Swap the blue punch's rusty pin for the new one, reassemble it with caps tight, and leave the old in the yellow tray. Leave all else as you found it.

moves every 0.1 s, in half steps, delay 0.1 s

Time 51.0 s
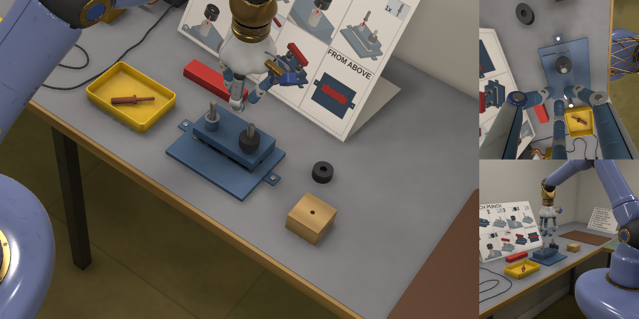C551 R523745475500600500402500481021t500482646i517509646m485509646e465650426

R598520463500512500500t500497500i503502500m497502500
R595532464498512499500t500492500i507504500m493504500
R594546465499512497500t500498500i502501500m497501500
R586560470501512498500t500493500i506503500m494503500
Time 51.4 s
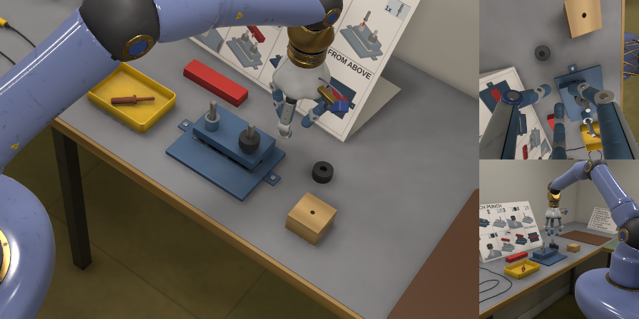C551 R544751468499600500401499490034t500475647i522513646m479512646e477661426

R573570471501512498500t500497500i503502500m497502500
R545568482499510497500t500492500i507504500m493504500
R520556491499506497500i504503500
R506536499i503502500
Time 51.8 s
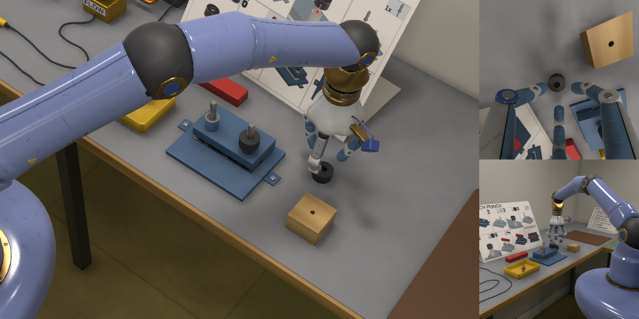C551 R557765463499600500400499498046t500469647i527516647m474515646e488678427

R503516502501502498500
hold
hold
R500500500
hold
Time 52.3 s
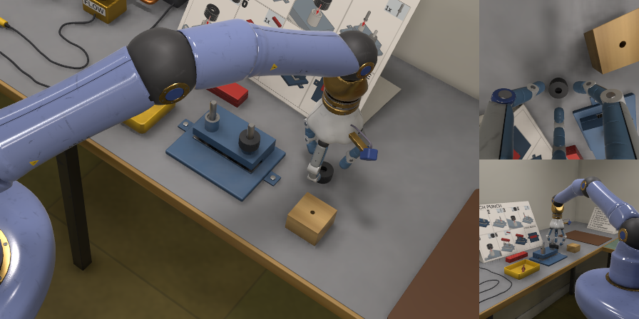C551 R558768463500600500400500499052t500466647i529517647m471517647e489680427

R500502500t500502500i499499500m501499500
R500512500t500504499i495497499m505497499
R502522501t500502500i498499500m502499500
R502528501t500504499i496497499m504498499
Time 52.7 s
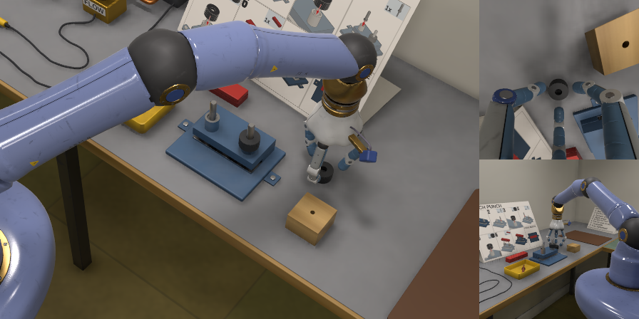C551 R558770463499600500400499499046t500469646i527516646m473515646e489681427

R500528500t500508498i491495497m509495497
R500520500t500504500i497498500m503498500
R500508500t500507501i494497501m506497501
Rt500499501i500500501m499500501
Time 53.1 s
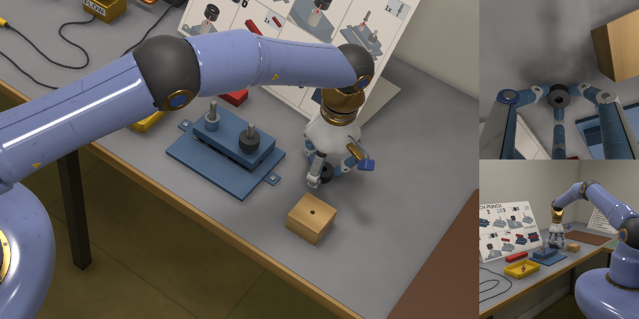C551 R558775463499600500400499499035t500474645i522513645m478512645e490684428

Rt500507497i490494496m510494496
R500502500t500513494i483490491m518490491
Rt500516493i481489489m520489489
Ri482490490m518490490
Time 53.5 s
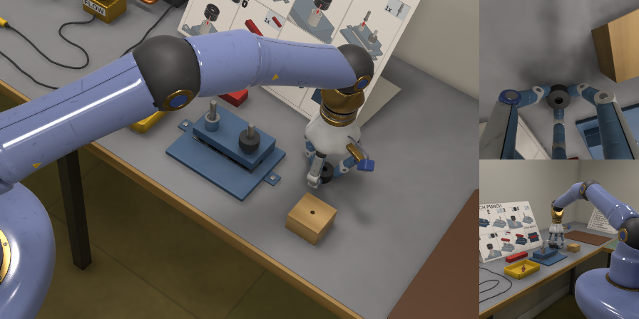C551 R558775463500600500400500499030t500476645i520511645m481511645e490684428

Rt500514494
R500496500i482490491
R499478502
R496456502500498500500
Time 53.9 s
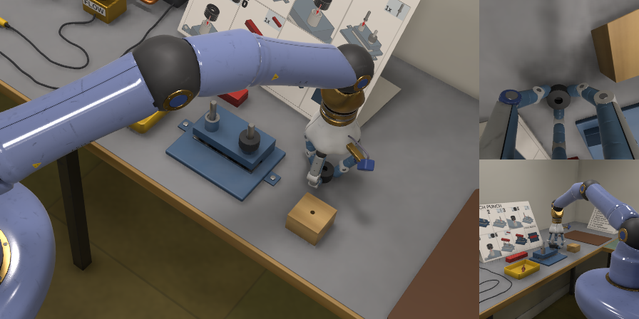C551 R558774463500600500400500499029t500477645i519511645m481511645e490684428

R484432506500494500500
R466418512500490500500
R446416517500488500500
R430426524500488500500
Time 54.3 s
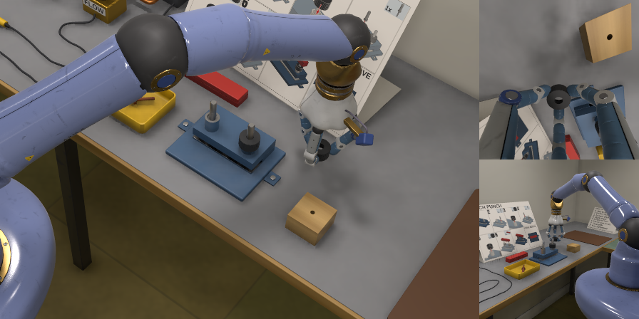C551 R553759465500600500400500494029t500477645i519511645m481511645e486674427

R415440528499488502500
R406450532499488502500
R403458532499488502500e437438505
R403468532501488503500
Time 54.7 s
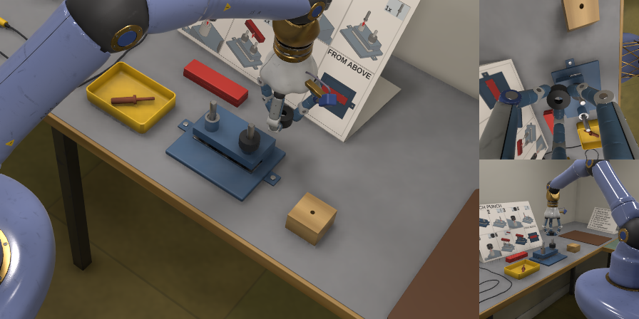C551 R534747471501600500401501485029t500477645i519511645m481511645e474657426

R397482534501488503500
R398496532499488502500
R420516527499488502500
R449532520499492502500
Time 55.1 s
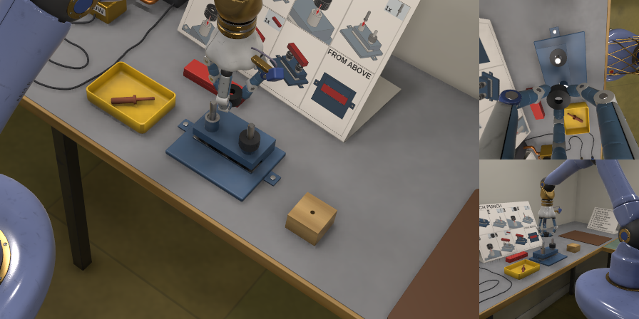C551 R513744478501600500403501476029t500477645i519511645m481511645e461647426

R476538508499496502500
R491532503
R499516502
hold
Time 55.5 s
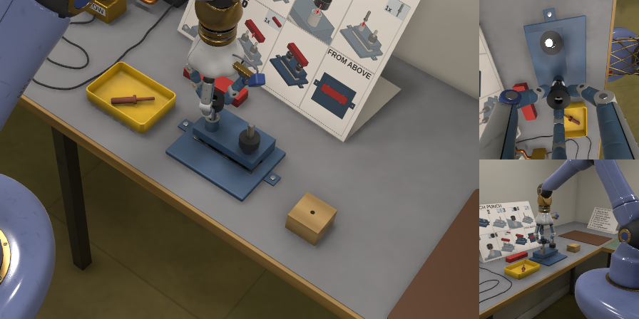C551 R508751480500600500404500473029t500477645i519511645m481511645e460647428

R501500498
hold
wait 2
R499502502
R501506503
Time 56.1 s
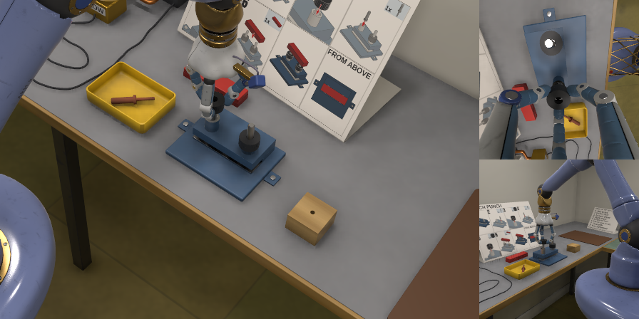C551 R508752480500600500404500473029t500477645i519511645m481511645e461647428

R501508503
R502510501m517489491
R500510500
R500510500
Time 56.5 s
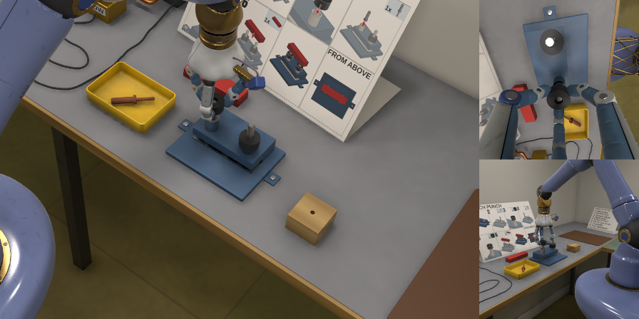C551 R508753480500600500404500473029t500477645i519511645m481511645e461648429

R500508500
R500508500
R500510500
R500510500
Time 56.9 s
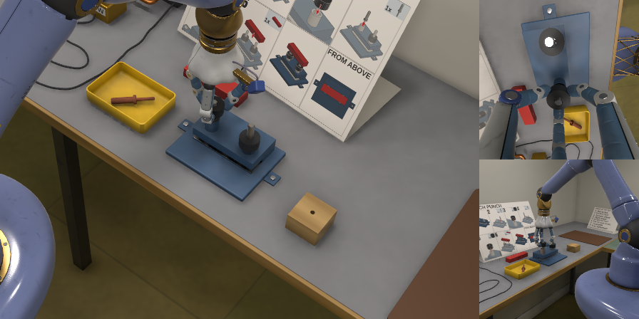C551 R508755480500600500404500473029t500476645i519511645m481510645e462649429

R500510500
R500510500
R500510500i483489491
R502508501
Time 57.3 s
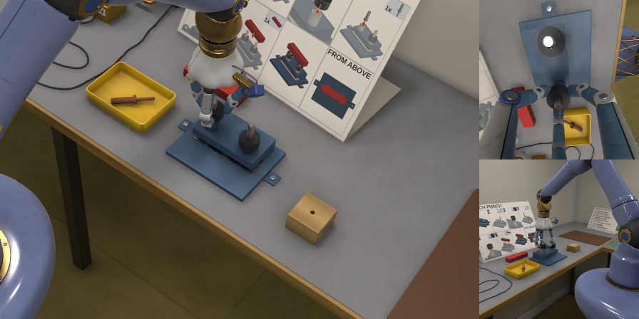C551 R508758480500600500404500473029t500476645i519511645m481510645e463650430

R502508501
R503510499
R500500500
R500498500
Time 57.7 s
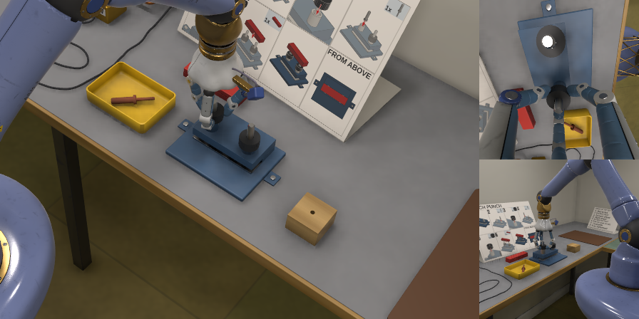C551 R508759480500600500404500473029t500477645i519511645m481511645e463651430

hold
hold
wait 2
R505502503
R506504506
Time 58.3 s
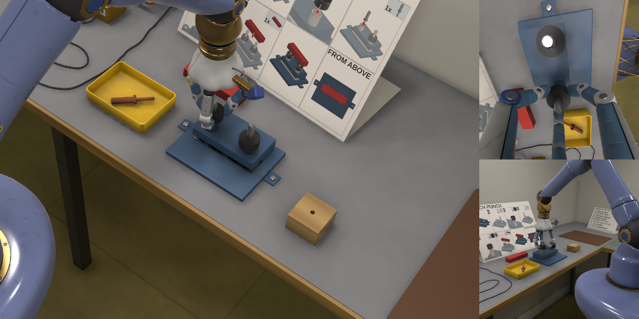C551 R508759480500600500404500473029t500477645i519511645m481510645e463650430

R499504502
R492506497
R497506493
R506506494
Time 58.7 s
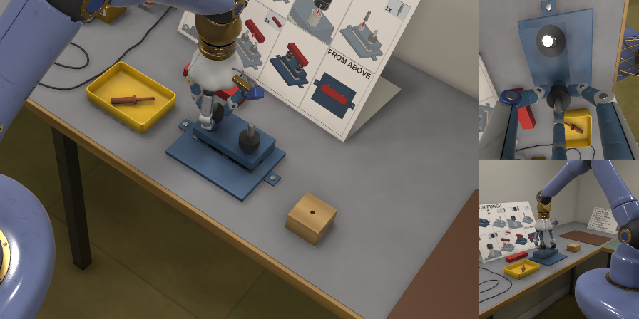C551 R508759480500600500404500473029t500476645i519510645m481510645e463650430

R506510499
R501510503
hold
hold
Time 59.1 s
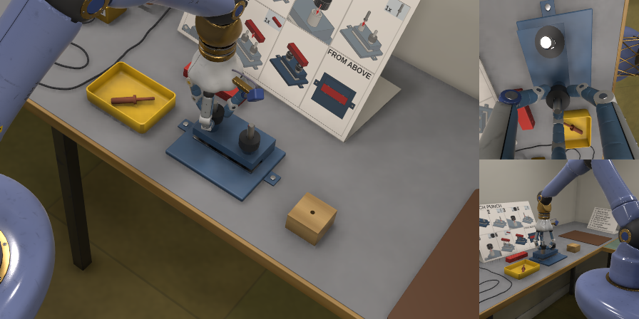C551 R508759480500600500404500473029t500476645i519510645m481510645e464651430

R501504503
R501498503
hold
hold
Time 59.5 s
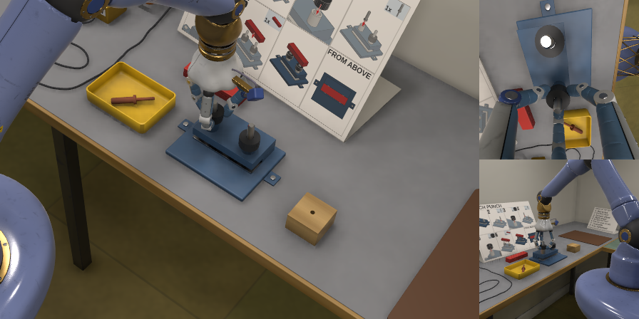C551 R508759480500600500404500473029t500476645i519510645m481510645e463650430

R500500504
R497500508
R499502502
R499502494
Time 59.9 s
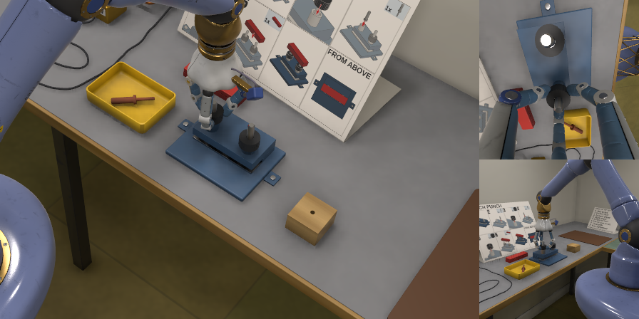C551 R508759480500600500404500473029t500476645i520510645m482510645e463651430

R504502498t500516493m515489492
R509502504
R507506504
R501508503
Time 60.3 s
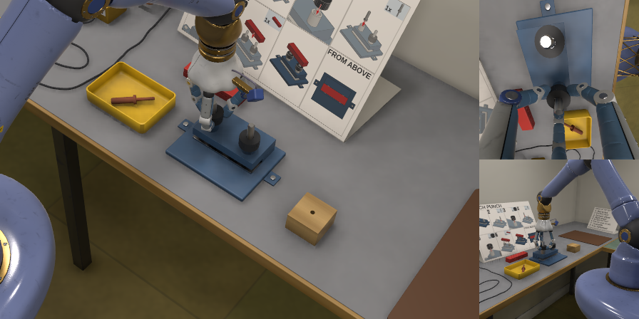C551 R508760480500600500404500473029t500477645i520511645m481511645e464651430

Rt500513494m516487491
hold
hold
R503504502502548501500t500515493i481487489m517487489
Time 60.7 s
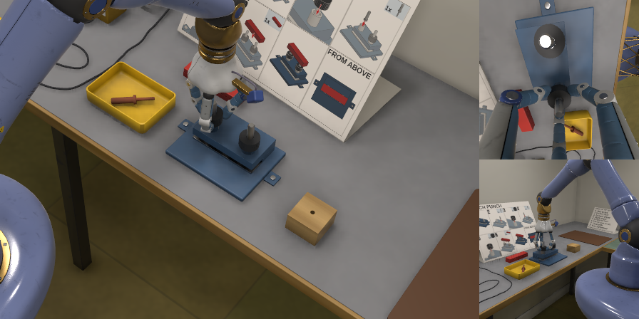C551 R508761480500600500404500473029t500477645i520511645m481511645e464651430

R502506501502598501500i480487489m518486489
R502506501500618500500
R502504501498622499500i479488488
R503504499500622500500
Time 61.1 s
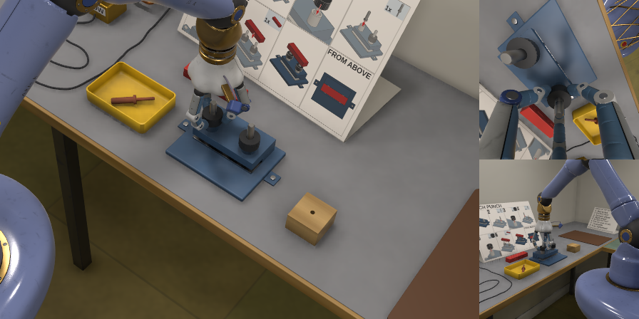C551 R508761480500600501404500529029t500477645i520511645m482511645e462651433

R503504499500622500500
R503504499500620500500
R502504501500620500500
R501502498500622500500e475506531
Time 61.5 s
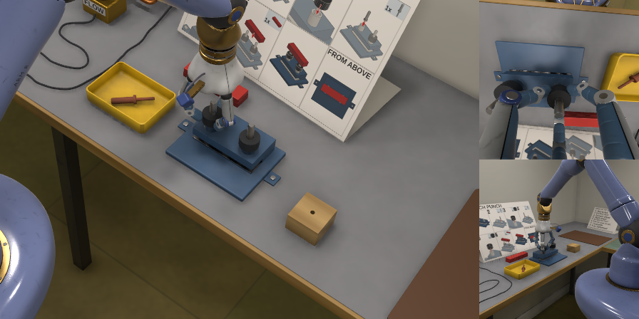C551 R508761480500600500464500593029t500477645i520510645m481511645e457651438

R501502498500622500500
R502502501500620500500
R502500501500622500500
R500500500500622500500
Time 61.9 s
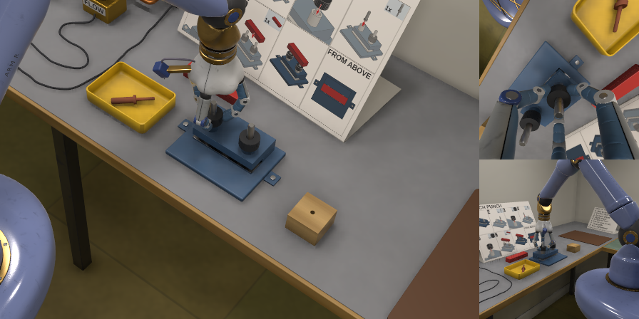C551 R508761480500600500550500586029t500477645i520510645m481510645e452652444

R500498500500620500500t500517492i479490489
R500498500500618500500
R500498500500618500500
R500498500500620500500e475512531
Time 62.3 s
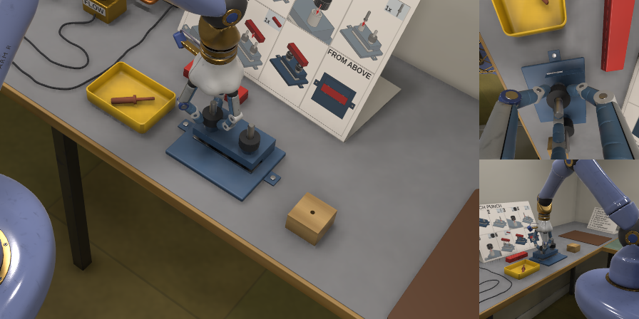C551 R508761480500600500599500514029t500476645i519511645m481510645e448654449

R500496500500620500500
R500496500501620498500
R500496500499620497500i481488489m520488488
R499496502498618499500
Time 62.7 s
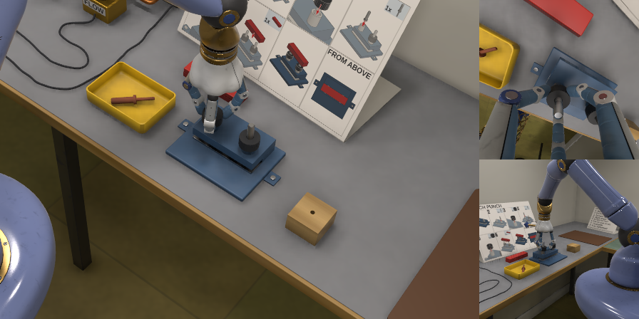C551 R508761480500600500573500431029t500477645i519511645m480510645e443656455

R501496503500618500500t500513495i486491493m516491492
R502494501500620500500t500504499i495497498m505496498e477524528
R502494501500604500500t500499500i500501500m500499500
R502496501501520498500t500498500i501501500m499499500
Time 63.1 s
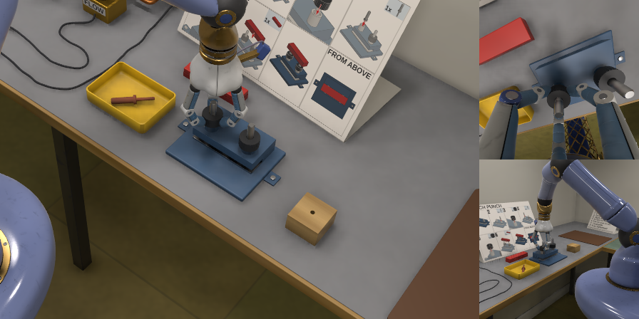C551 R508760480499600500492500400030t500477646i519511646m480511646e438661461

R502496501501430498500t500497499i501500499m499499499
R500498500500388500500t500497500i502500499m499499499
R500500500500380500500t500497500i503500499m499502499
R501500498500380500500t500499500i502501500e518482476
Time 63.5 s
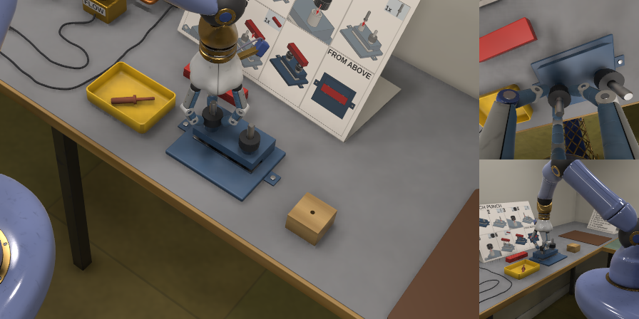C551 R508760481500600500519500402036t500474645i521513645m476510646e439659459

R501500498500380500500
R500500500500380500500i501501500m499502500
R500500500500380500500t500498501i502501501m498502501
R500500500500382500500t500497501i503501501m498502501
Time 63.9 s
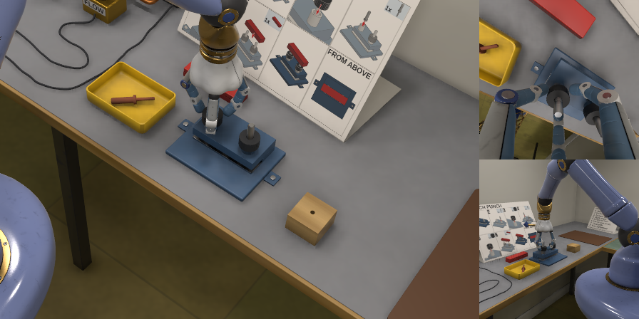C551 R508760480500600500589500454038t500473645i523514645m476513646e444655454

R500500500500382500500t500497501i503501501
R500500500500382500500i502501501
R500500500500380500500m499501500
R500500500499380502500
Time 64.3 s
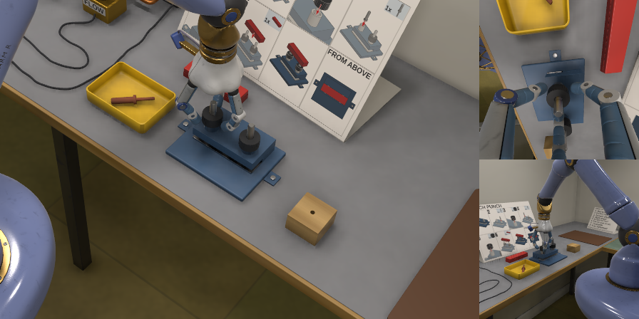C551 R508760480501600500592499540044t500470646i526515646m474514646e449652448

R500498500500382500500
R500498500500382500500e516496479
R500500500500382500500
R500500500500382500500
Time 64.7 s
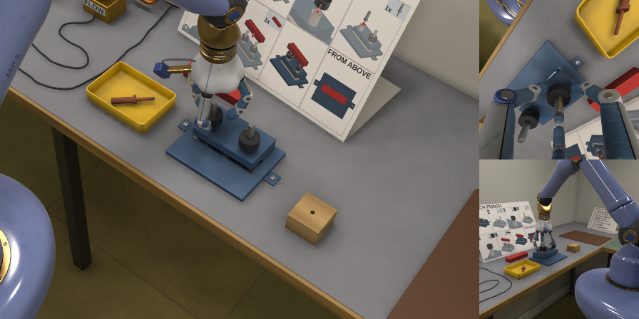C551 R508760480501600500525500597045t500470646i527515647m473515646e453651442

R498498499500382500500
R498498499500380500500
R500500500500380500500t500502500i497499500m502499500
R502500501500380500500t500507500i493496500m507496500
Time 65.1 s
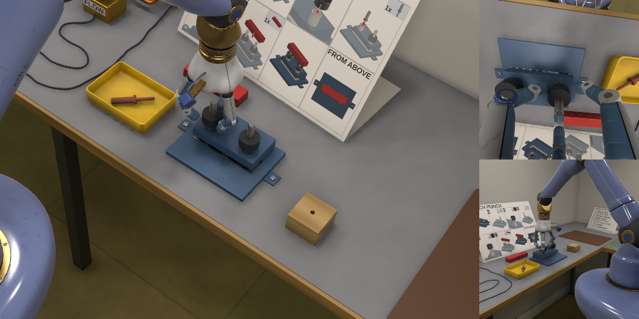C551 R508760480500600500440500580045t500470646i526515647m473515646e458650437

R500500500500390500500t500511500i490494500m510494500
R500500500500432500500t500504499i494496498m506496498
R500500500500476500500t500508496i487492493m512493494
Rt500513493i481487488m518490489
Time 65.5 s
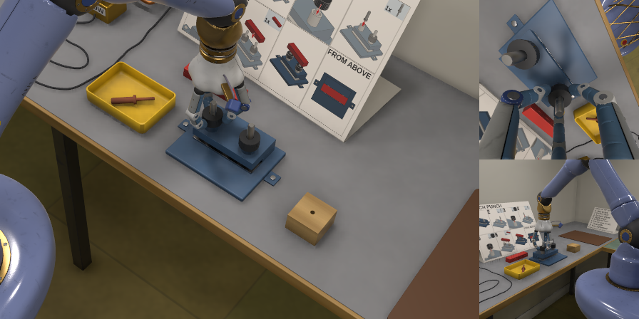C551 R508760480500600500402500519032t500477647i521513648m480511647e462651432

Rt500511495i484489491m514493493
R502496501500508500500t500513494i481487489m517492491
R502498501500550500500t500515493i479486487m519490489
R502498501500596500500e479498525
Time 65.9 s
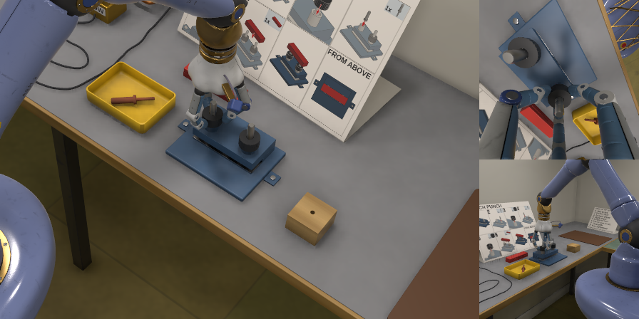C551 R508760480500600500402500519030t500477645i520513646m481511645e462651433

R500498500500616500500m518489490
R500498500500620500500
R500496500500620500500
R500496500500620500500
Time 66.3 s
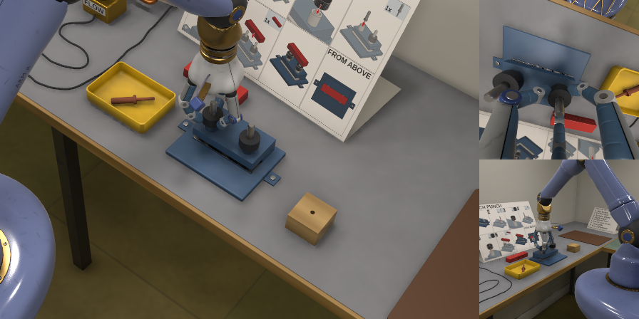C551 R508761480500600500444500583029t500477645i521511646m482511645e458651438

R500498500500620500500
R500498500500620500500
R500498500500620500500
R500498500500618500500
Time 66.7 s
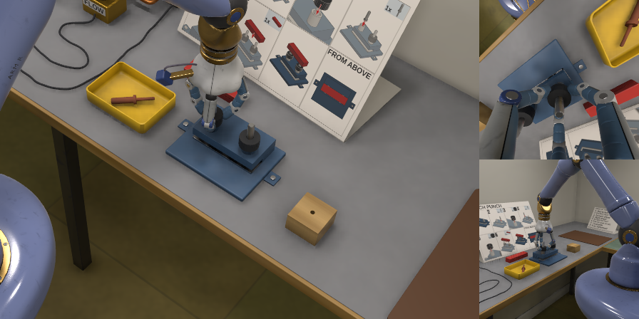C551 R508761480500600500531500595029t500477645i520511646m482510645e453651442

R499496502500618500500e473508530
R499496502498620499500
R499498502498620499500
R499498502501618498500
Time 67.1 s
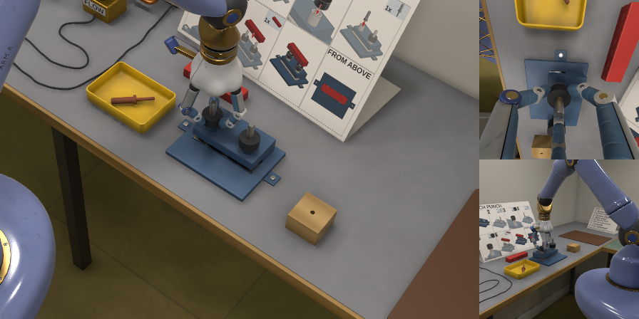C551 R508761480500600500593500536029t500477645i520511645m481510645e448653448

R501496503501618498500i480488489m518490490
R501496503500620500500
R501496503500620500500
R502498501500620500500
